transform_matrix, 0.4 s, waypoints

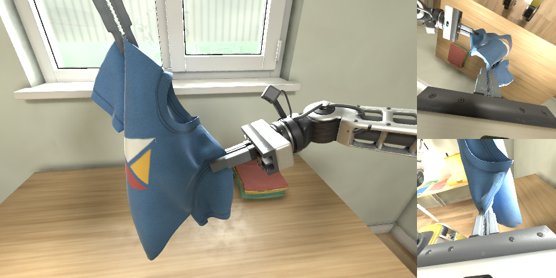R 419 -52 1152, -7 94 -32, 100 6 -4, 3. L 439 74 1351, 8 -26 -96, -22 94 -27, 3. Base. Head -6 29. Camera 131 -9 1361, 87 -9 -48, -10 -100 0
right matrix: 0.017 0.997 -0.074 0.419 0.321 0.065 0.945 -0.052 0.947 -0.039 -0.319 1.152; gripper: 0.003
left matrix: -0.971 -0.225 0.084 0.439 -0.239 0.935 -0.262 0.074 -0.019 -0.274 -0.962 1.351; gripper: 0.003
base: 0.000 0.000 0.000
head: -0.099 0.498

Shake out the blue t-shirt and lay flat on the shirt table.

right matrix: -0.048 0.999 0.011 0.428 0.509 0.015 0.861 -0.069 0.860 0.047 -0.509 1.176; gripper: 0.005
left matrix: -0.880 -0.449 0.153 0.443 -0.474 0.832 -0.287 0.091 0.001 -0.325 -0.946 1.346; gripper: 0.006
